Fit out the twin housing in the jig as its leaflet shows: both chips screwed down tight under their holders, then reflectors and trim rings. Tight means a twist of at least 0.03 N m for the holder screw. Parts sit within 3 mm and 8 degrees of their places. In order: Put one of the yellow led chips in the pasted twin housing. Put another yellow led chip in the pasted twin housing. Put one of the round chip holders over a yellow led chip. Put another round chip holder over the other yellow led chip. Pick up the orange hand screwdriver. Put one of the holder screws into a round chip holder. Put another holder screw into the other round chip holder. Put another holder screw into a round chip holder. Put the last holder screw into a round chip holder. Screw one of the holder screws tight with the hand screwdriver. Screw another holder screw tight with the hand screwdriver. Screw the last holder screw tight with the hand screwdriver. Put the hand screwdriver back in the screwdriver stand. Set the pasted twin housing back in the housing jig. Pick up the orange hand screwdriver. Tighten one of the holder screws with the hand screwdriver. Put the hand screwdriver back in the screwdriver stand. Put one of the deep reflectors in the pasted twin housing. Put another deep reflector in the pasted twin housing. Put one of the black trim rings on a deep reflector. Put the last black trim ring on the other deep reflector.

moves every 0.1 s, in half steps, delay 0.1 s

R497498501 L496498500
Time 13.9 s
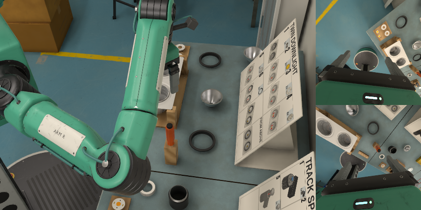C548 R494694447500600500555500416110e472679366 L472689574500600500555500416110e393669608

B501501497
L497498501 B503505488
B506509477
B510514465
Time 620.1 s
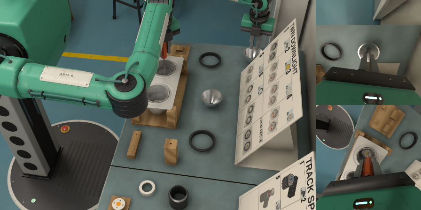C548 R493736522499600502589500547025e470691431 L577753545500600500594500465009e496698590

R499498497500418500500
R499498497502408501500
R496498499501406498500
R496498499501406498500
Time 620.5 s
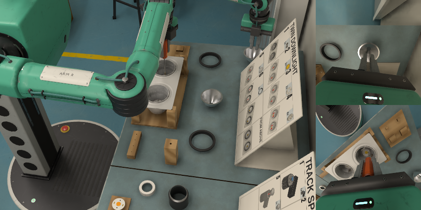C548 R493736522498600501554500584025e471690432 L578753545500600500594500465009e496698590

R496498499501406498500
R498498499500408500500
R498498499500408500500
R498498499500408500500
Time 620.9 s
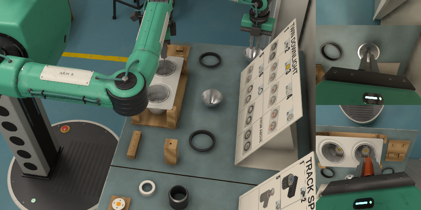C548 R493736522498600500488500599025e471690433 L577753545500600500594500465009e496698590

R496498499501408498500
R496498499501408498500
R499498497502406501500
R498498499500406500500
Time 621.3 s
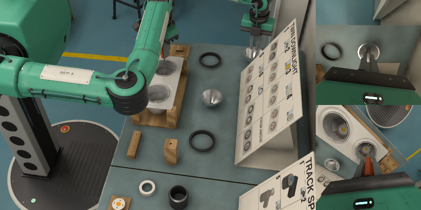C548 R493736522499600499428500570025e471689433 L578753545500600500594500465009e496698590

R498498499500408500500
R496498499501408498500
R497498497503408499500
R498498499500406500500
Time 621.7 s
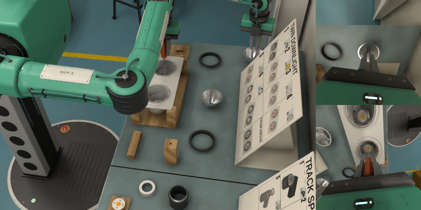C548 R493736522500600499400500509025e471689433 L578753545500600500594500465009e496698590

R498498499500408500500
R500498500500406500500
R497498497501406498500
R496498499501408498500
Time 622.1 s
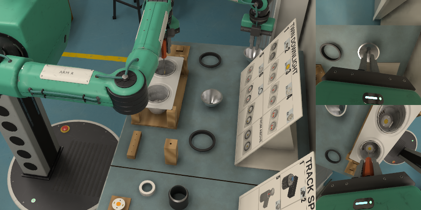C548 R493736522500600499417500444025e471689433 L578753545500600500594500465009e496698590

R498498499500408500500
R499498497500408500500
R498498499500408500500
R498498499500408500500
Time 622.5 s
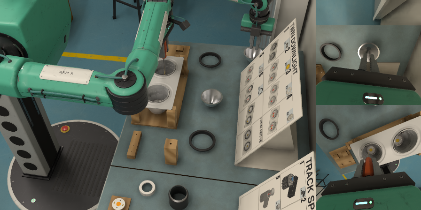C548 R493736522501600500471500404025e471689432 L577753545500600500594500465009e496698590

R498498499500406500500
R496498499501406498500
R496496499501428498500
R498496499500464500500
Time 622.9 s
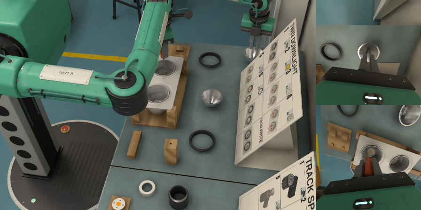C548 R493736522501600501538501407025e471689432 L578753545500600500594500465009e496698590

R498498499500490500500
hold
hold
hold
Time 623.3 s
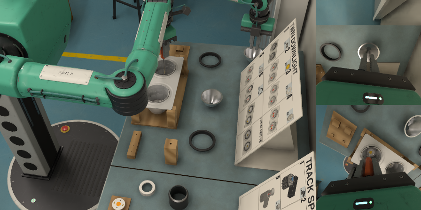C548 R493736522501600501553501415025e471689432 L578753545500600500594500465009e496698590

hold
R498498499
hold
hold
R498498499
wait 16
R497500501
R497502501
R496504499
R496504499
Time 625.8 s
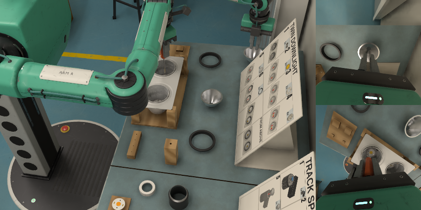C548 R493736523501600501553501415025e471689432 L577753545500600500594500465009e496698590

R498504499
R498504499
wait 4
R498502499
R498498499
hold
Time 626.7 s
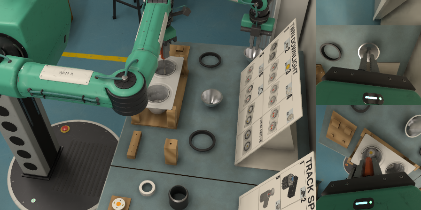C548 R493737523501600501553500415025e471689432 L577753545500600500594500465009e496698590

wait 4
R498500499
R498502499
R498504499
R498504499500504500500
R498502499500510500500
R498502499500514500500
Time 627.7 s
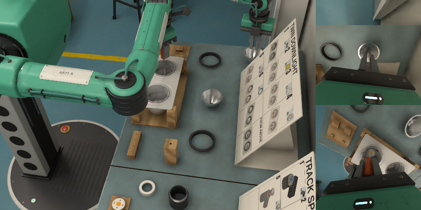C548 R493737523501600501552500414025e471689432 L577753545500600500594500465009e496698590

R498502499500516500500
R496502499501518498500
R496502499501518498500
R499502497502516501500
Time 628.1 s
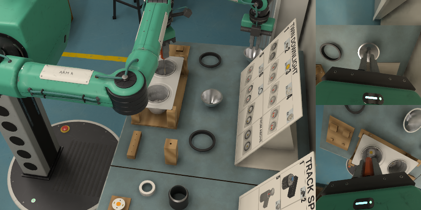C548 R493737523501600501542500409025e471689432 L577753545500600500594500465009e496698590

R499502497502516501500
R498502499500518500500
R498502499500518500500
R498502499500516500500
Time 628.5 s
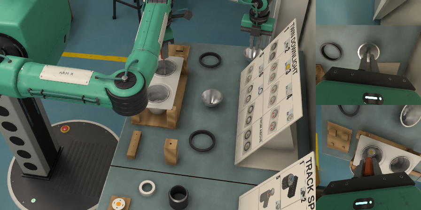C548 R493737523501600501530501405025e471689432 L577753545500600500594500465009e496698590

R498500499500516500500
R498498499500494500500
hold
hold
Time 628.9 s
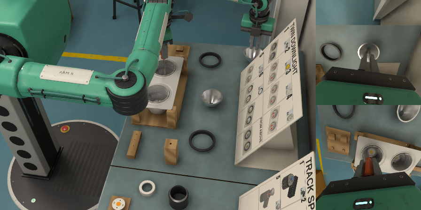C548 R493737523501600500524500403025e471689433 L577753545500600500594500465009e496698590

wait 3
R498502499
hold
R496504499
hold
hold
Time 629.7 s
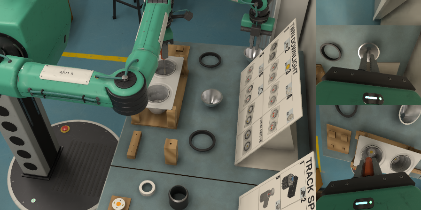C548 R493737523501600501527500404025e471689432 L577753545500600500594500465009e496698590

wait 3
R498502499
hold
hold
R498504499
hold
R498506499
hold
R498506499500512500500
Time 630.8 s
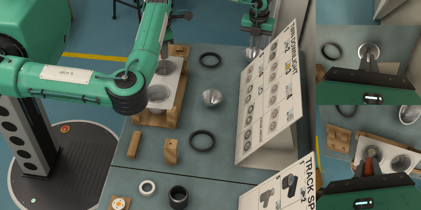C548 R493737523501600501527500404025e471689433 L577753545500600500594500465009e496698590

R498506499500534500500
R498506499500552500500
R496506499501556498500
R496506499501556498500
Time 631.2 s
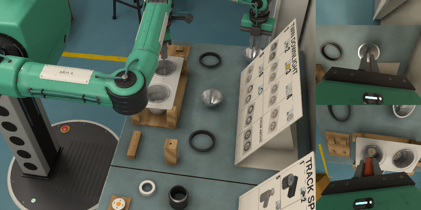C548 R493737523501600500506500400025e471689433 L577753545500600500594500465009e496698590

R498508499500556500500
R496506499500558500500
R496506499500558500500
R497506497502556501500
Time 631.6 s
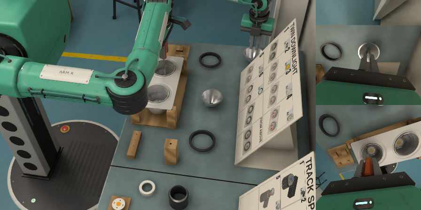C548 R493737523501600499465500406025e471689433 L577753545500600500594500465009e496698590

R497506497502556501500
R496506499500558500500
R496508499500558500500
R498506499499556502500
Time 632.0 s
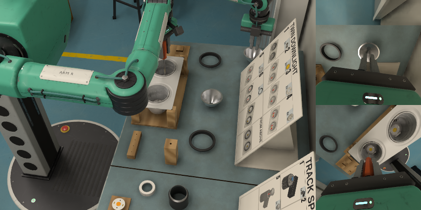C548 R493737522501600500430500428025e471689433 L577753545500600500594500465009e496698590

R498506499499556502500
R496508499500558500500
R496506499500558500500
R496506499500558500500
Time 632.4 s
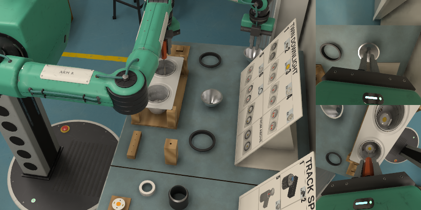C548 R493737522500600499407500462025e471690433 L577753545500600500594500465009e496698590

R496508499500556500500
R496508499500556500500
R496506499500558500500
R498506499499558502500
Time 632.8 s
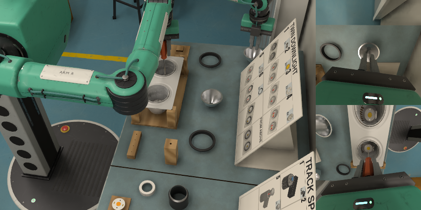C548 R493737522500600499400500503025e471690433 L577753545500600500594500465009e496698590

R498506499499556502500
R496508499500556500500
R496508499500558500500
R496506499500558500500
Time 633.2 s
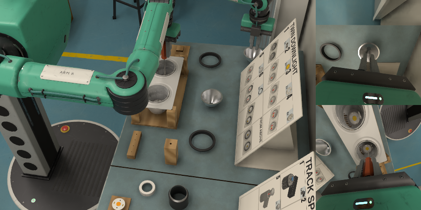C548 R493737522499600499410499543025e471690433 L577753545500600500594500465009e496698590

R496506499500556500500
R496506499500556500500
R496508499500558500500
R496508499500558500500
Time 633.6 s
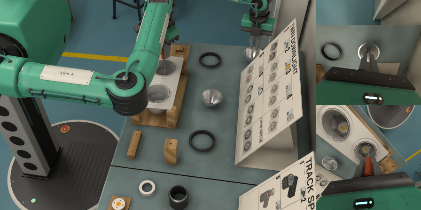C548 R493737522499600500435499576025e471690433 L577753545500600500594500465009e496698590

R496506499500556500500
R498506499499556502500
R498506499499558502500
R496508500498558499500
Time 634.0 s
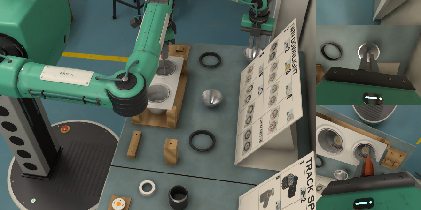C548 R493737522498600500471499596025e471691433 L577753545500600500594500465009e496698590

R496508500498558499500
R496506499500556500500
R499506497501556503500
R496508499500556500500
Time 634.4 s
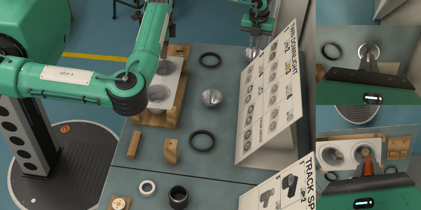C548 R493737523499600500512500599025e471691433 L577753545500600500594500465009e496698590

R496508499500558500500
R496506499500558500500
R498506499499556502500
R498506499499556502500
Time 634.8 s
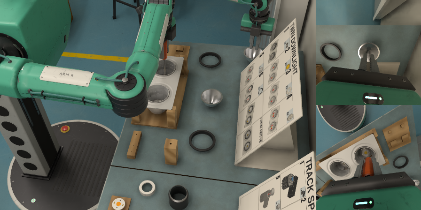C548 R493737522499600501552499586025e471691432 L577753545500600500594500465009e496698590

R496508499500558500500
R496506499500558500500
R496506499500558500500
R498502499499542502500
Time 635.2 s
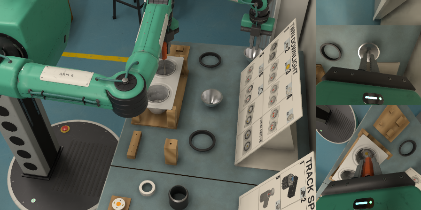C548 R493737523499600502581499558025e471691432 L577753545500600500594500465009e496698590

R499496497
R497496497500498500500
R498496499500492500500
R498496499500492500500
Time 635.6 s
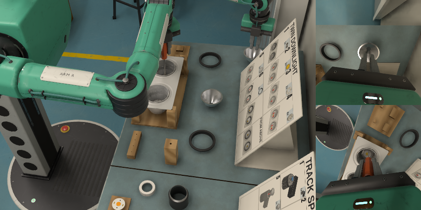C548 R493737523499600502590500543025e471691432 L578753545500600500594500465009e496698590

R499494497
R497492497
R496492499
hold
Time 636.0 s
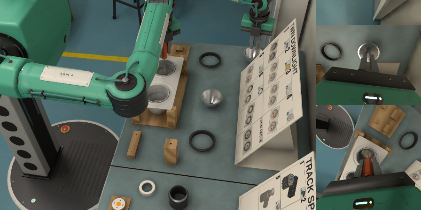C548 R493736522499600502588500547025e471691432 L578753545500600500594500465009e496698590

hold
hold
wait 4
R498498499500482500500
R498496499500450500500
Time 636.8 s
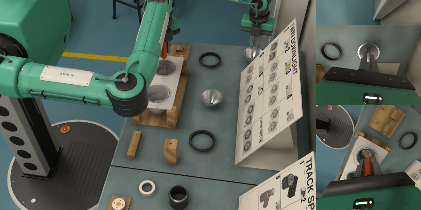C548 R493736523499600502589500547025e471690432 L578753545500600500594500465009e496698590

R498496499500426500500
R494498498501418498500
R494498498501418498500
R496498499501416498500
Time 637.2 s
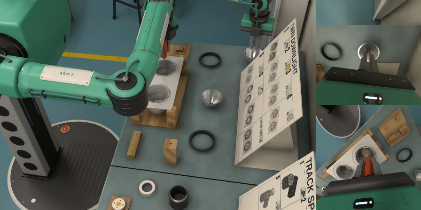C548 R493736523498600501558500581025e471690432 L578753545500600500594500465009e496698590

R498498499500418500500
R498498499500418500500
R500498496502418501500
R500498496502418501500
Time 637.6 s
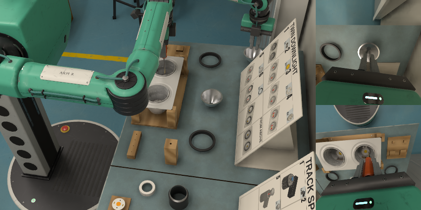C548 R493736522498600500501500600025e471690433 L578753545500600500594500465009e496698590

R496498499501416498500
R498498499501418498500
R496498499501418498500
R498498499500416500500
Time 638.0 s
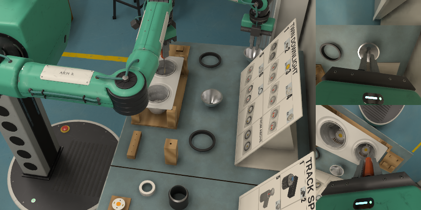C548 R493736522499600500444499583025e471690433 L578753545500600500594500465009e496698590

R498498499500416500500
R498498499500418500500
R496498499501418498500
R496498499501420498500
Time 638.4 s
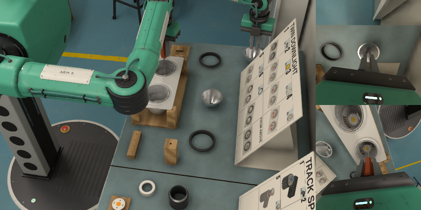C548 R493736522499600499406499535025e471689433 L578753545500600500594500465009e496698590

R499498497500418500500
R501498498500418500500
R500498500500418500500
R498498499500418500500
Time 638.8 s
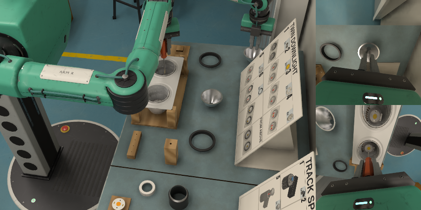C548 R493736522500600499403500476025e471689433 L577753545500600500594500465009e496698590

R498496499500416500500
R498496499500416500500
R497498497503418499500
R497500497503418499500
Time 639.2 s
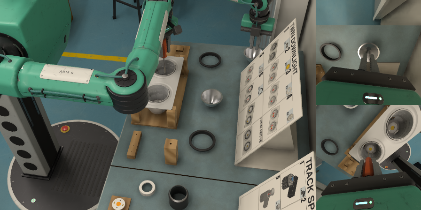C548 R493736522501600499434500425025e471689433 L577753545500600500594500465009e496698590

R498498499500418500500
R497498501498418499500
R498498499500436500500
R498498499500468500500
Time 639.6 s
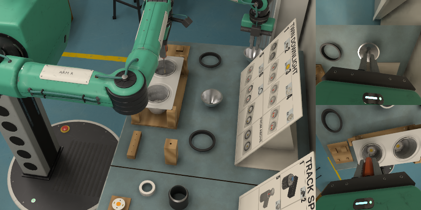C548 R493736523501600500489500401025e471689432 L578753545500600500594500465009e496698590

hold
hold
hold
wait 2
R496502499
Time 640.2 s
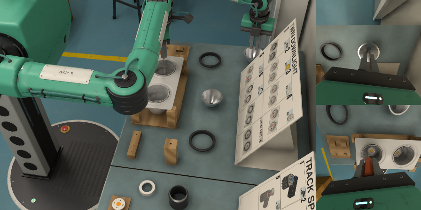C548 R493736523501600500503500400025e471689433 L578753545500600500594500465009e496698590

R496504499
R498504499
R499502497
R498504499
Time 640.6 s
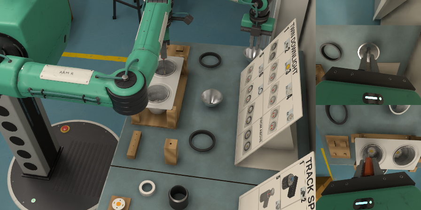C548 R493737523501600500503500400025e471689432 L577753545500600500594500465009e496698590

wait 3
R499502497
hold
hold
R498498499
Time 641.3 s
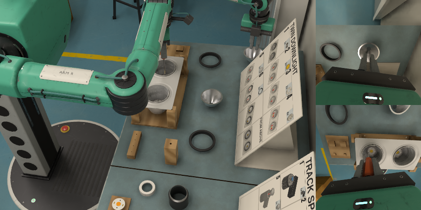C548 R493737523501600500503500400025e471689432 L577753545500600500594500465009e496698590

hold
hold
R496498499
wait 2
R498500499
R498502499
R496504499
R496504499500504500500
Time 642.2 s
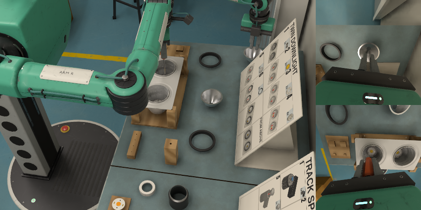C548 R493737523501600500503500400025e471689433 L577753545500600500594500465009e496698590

R496502499500510500500
R498502499499514502500
R498502499499516502500
R496502499500518500500
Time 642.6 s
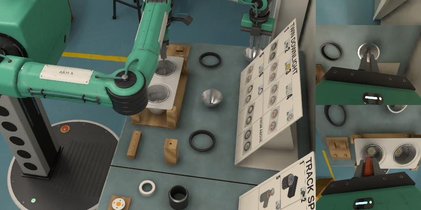C548 R493737523501600500497500400025e471689433 L577753545500600500594500465009e496698590

R496502499500518500500
R496502499500516500500
R496502499500516500500
R496502499500516500500
